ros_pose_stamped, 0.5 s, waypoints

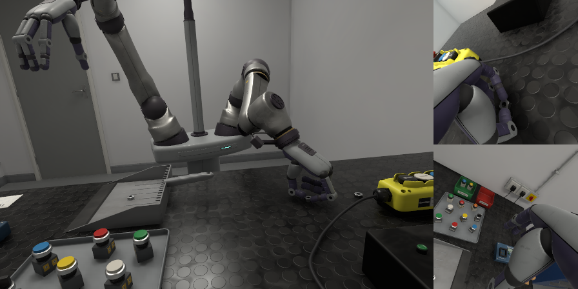R 514 -430 1154, 0 0 -100, 85 -53 0, 106, tips 16 -12 136, 28 115 137, 5 116 138, -18 116 134. L 734 65 796, 0 1 -100, -85 -53 0, 0, tips 18 -35 113, 24 -64 114, 6 -35 94, -11 -29 83. Camera 1174 -301 1112, -91 30 -28, 33 94 -7
right_pose: {position: {x: 0.5143, y: -0.4304, z: 1.1539}, orientation: {x: 0.874, y: 0.485, z: 0.001, w: 0.001}}
right_gripper: {position: 0.1056}
right_thumb: {thumb_x: 0.0164, thumb_y: -0.0121, thumb_z: 0.1357}
right_index: {index_x: 0.0284, index_y: 0.1147, index_z: 0.1373}
right_middle: {middle_x: 0.0055, middle_y: 0.1156, middle_z: 0.1378}
right_ring: {ring_x: -0.0176, ring_y: 0.1158, ring_z: 0.1339}
left_pose: {position: {x: 0.7337, y: 0.0652, z: 0.7961}, orientation: {x: -0.875, y: 0.485, z: 0.003, w: 0.002}}
left_gripper: {position: 0.0000}
left_thumb: {thumb_x: 0.0176, thumb_y: -0.0350, thumb_z: 0.1129}
left_index: {index_x: 0.0243, index_y: -0.0641, index_z: 0.1139}
left_middle: {middle_x: 0.0055, middle_y: -0.0348, middle_z: 0.0938}
left_ring: {ring_x: -0.0109, ring_y: -0.0294, ring_z: 0.0835}

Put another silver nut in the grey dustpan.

right_pose: {position: {x: 0.5142, y: -0.4304, z: 1.1539}, orientation: {x: 0.874, y: 0.485, z: 0.001, w: 0.001}}
left_pose: {position: {x: 0.7279, y: 0.0540, z: 0.8466}, orientation: {x: -0.875, y: 0.485, z: 0.003, w: 0.002}}
left_gripper: {position: 0.0003}
left_thumb: {thumb_x: 0.0179, thumb_y: -0.0362, thumb_z: 0.1125}
left_index: {index_x: 0.0243, index_y: -0.0625, index_z: 0.1134}
left_middle: {middle_x: 0.0055, middle_y: -0.0344, middle_z: 0.0921}
left_ring: {ring_x: -0.0109, ring_y: -0.0291, ring_z: 0.0826}
